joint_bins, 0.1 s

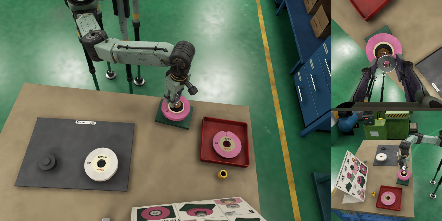R joints -28 109 -79 51 99 -110 -157, 585 518 152, -1 0 -100, 86 -51 0, 44. Torso joints 577. Camera 1104 543 951, -49 -5 -87, -22 97 7

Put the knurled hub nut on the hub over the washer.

126 127 128 125 127 128 124 74 128
